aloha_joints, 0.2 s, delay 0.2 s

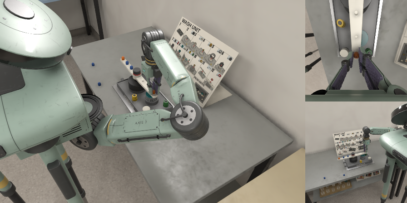R joints 48 108 -66 124 -61 98 -7, 554 115 135, 0 0 -100, 100 -1 0, 14. Torso joints 616. Base. Camera 156 -573 824, 36 63 -69, 87 -50 0
[0.845, 1.888, -1.145, 2.168, -1.064, 1.719, -0.128, 0.11, 0.616, 0.000, 0.000, 0.000]

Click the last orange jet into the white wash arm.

[0.846, 1.884, -1.152, 2.174, -1.071, 1.714, -0.127, 0.20, 0.616, 0.000, 0.000, 0.000]
